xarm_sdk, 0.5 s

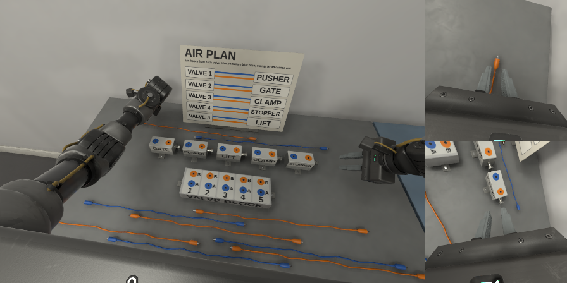R 470 -346 164, 42 28 -86, 91 -9 41, 22. L 668 400 45, 3 57 -82, 100 -5 0, 22. Base. Camera 123 9 671, 59 8 -81, 14 -99 0
right.set_servo_cartesian([470.1, -346.3, 163.7, 154.6, -17.2, 92.3])
right.set_gripper_position(169)
left.set_servo_cartesian([668.1, 400.1, 44.7, -179.9, -34.8, 87.3])
left.set_gripper_position(170)
base.move(0.0, 0.0, 0.0)

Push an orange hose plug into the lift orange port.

right.set_servo_cartesian([470.1, -345.8, 163.8, 154.6, -17.2, 92.3])
left.set_servo_cartesian([669.9, 423.6, 18.7, -180.0, -34.8, 87.7])
